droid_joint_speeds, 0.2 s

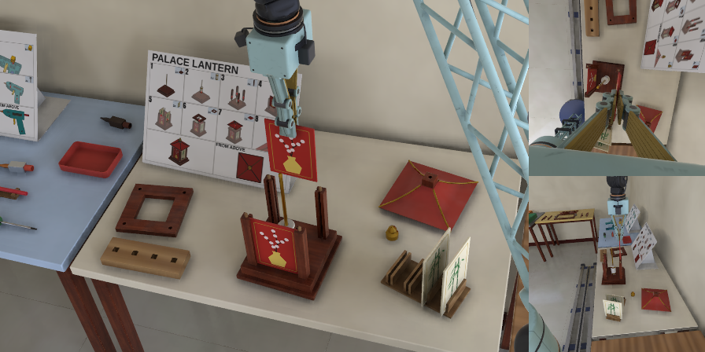R joints 40 34 105 0 41 -36, 596 -477 357, 0 0 -100, -7 -100 0, 2. Torso joints 235. Base. Camera 166 568 1318, 31 -65 -70, -94 -34 -10

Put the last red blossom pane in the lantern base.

[0.00, 0.03, 0.02, 0.01, -0.05, -0.05, 1.00, 0.000, 0.000, 0.000, 0.00]
